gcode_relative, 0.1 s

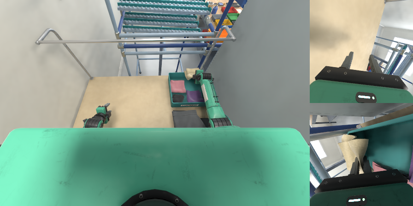R 778 -363 108, 71 1 -70, -70 -1 -71, 13. L 440 338 143, 79 2 -61, 61 1 79, 50. Base. Head 0 62. Camera 118 0 832, 47 0 -88, 0 -100 0

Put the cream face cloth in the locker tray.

T1 G91 G1 X-3.4 Y0.4 Z-5.1 A0.0 B2.0 C0.4 S8.9
